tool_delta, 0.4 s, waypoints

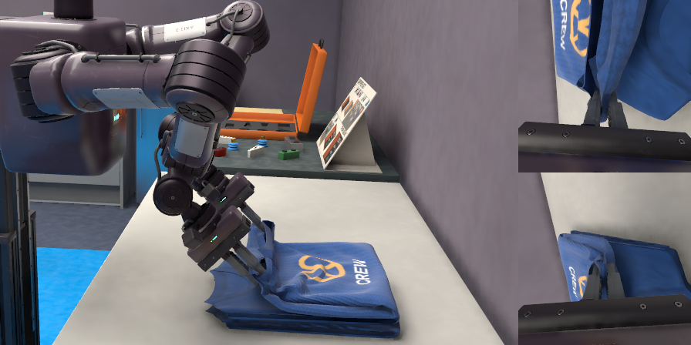R 19 490 1142, 73 68 -1, -68 73 0, 7. L 24 488 1366, 73 69 -1, -69 73 0, 9. Base. Camera 1387, 1 26 97, 100 -4 0

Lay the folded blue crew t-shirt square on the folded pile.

R500521509506500500497 L498521510507500500497 B500500500
